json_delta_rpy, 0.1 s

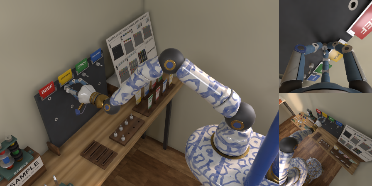R 797 152 322, 100 -5 -1, 1 0 100, 15, tips 0 -18 145, 12 6 145, -12 8 145. Base. Camera 38 791 1088, 39 -65 -65, -86 -51 0

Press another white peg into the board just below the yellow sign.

{"arm": {"position": {"x": -2.4, "y": 0.4, "z": 0.0}, "grip": 0.11}}
